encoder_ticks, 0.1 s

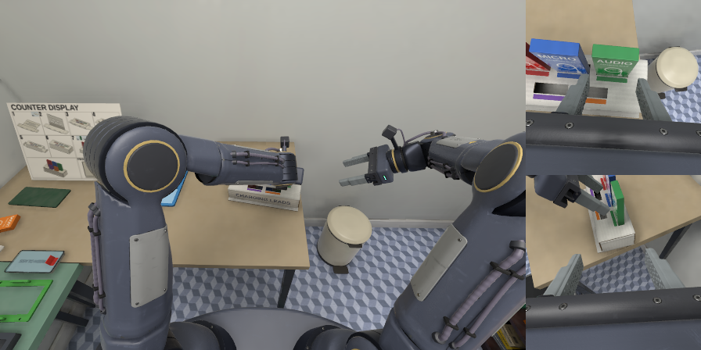R joints -9 25 -39 92 -129 -75 -117, 505 -234 998, 26 74 -62, 94 -34 -1, 76. L joints -37 42 0 98 -67 33 77, 543 -55 929, 61 -10 -79, -16 -99 0, 57. Torso joints 454. Base. Head 2 47. Camera 53 1 1467, 68 2 -73, 3 -100 0
1949,2335,1608,3093,578,1196,714,76,1631,2524,2044,3158,1285,2423,2920,57,454,0,0,2048,2068,2584

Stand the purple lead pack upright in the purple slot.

1949,2335,1608,3093,578,1196,714,76,1624,2489,2057,3177,1306,2446,2904,76,454,0,0,2048,2068,2584
